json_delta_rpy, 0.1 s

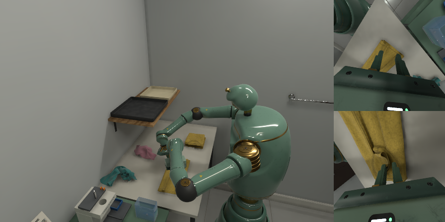R 519 -58 51, -34 0 -94, 94 0 -34, 16. L 424 188 161, -1 0 -100, 87 50 -1, 34. Base. Camera 170 1057 1010, 29 -85 -43, -95 -30 -3

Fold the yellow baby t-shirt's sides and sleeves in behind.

{"right": {"position": {"x": -0.8, "y": -0.7, "z": 3.0}, "rotation": {"roll": 0.4, "pitch": -1.3, "yaw": 0.0}}}
